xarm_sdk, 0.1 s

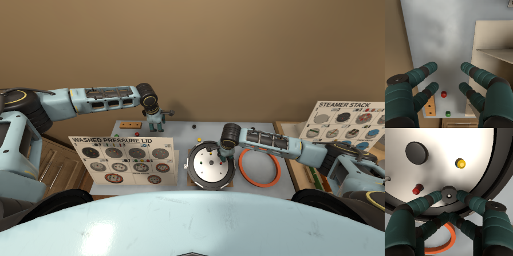R 334 -161 87, 2 -9 -100, 98 22 0, 18, tips 18 -17 130, 19 18 130, -19 4 126, -19 -5 126. L 459 170 156, 0 0 -100, -100 3 0, 34, tips 18 25 131, 19 -25 131, -19 -25 131, -19 25 131. Base. Head 0 60. Camera 120 0 729, 49 0 -87, 0 -100 0
right.set_servo_cartesian([334.0, -160.5, 87.4, -179.9, 5.0, 102.4])
right.set_gripper_position(139)
right.move_thumb(18.1, -16.7, 129.7)
right.move_index(18.6, 17.8, 130.2)
right.move_middle(-18.6, 4.4, 125.7)
right.move_ring(-18.6, -5.4, 125.8)
left.set_servo_cartesian([459.5, 170.4, 156.4, -180.0, 0.2, -91.7])
left.set_gripper_position(260)
left.move_thumb(18.3, 25.3, 130.9)
left.move_index(18.6, -25.0, 131.2)
left.move_middle(-18.6, -24.5, 130.8)
left.move_ring(-18.6, 24.7, 130.9)
base.move(0.0, 0.0, 0.0)
head.move(0.0, 60.3)

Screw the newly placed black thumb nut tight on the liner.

right.set_servo_cartesian([334.1, -161.5, 89.9, -179.9, 5.0, 102.2])
right.set_gripper_position(44)
right.move_thumb(17.1, -16.7, 129.7)
right.move_index(18.6, 16.8, 130.2)
right.move_middle(-18.6, 5.4, 125.7)
right.move_ring(-18.6, -4.4, 125.8)
left.set_servo_cartesian([459.6, 170.5, 156.3, -180.0, 0.2, -91.7])
left.set_gripper_position(258)
left.move_thumb(18.3, 26.0, 131.0)
left.move_index(18.6, -24.9, 131.3)
left.move_middle(-18.6, -24.2, 131.2)
left.move_ring(-18.6, 24.5, 131.0)
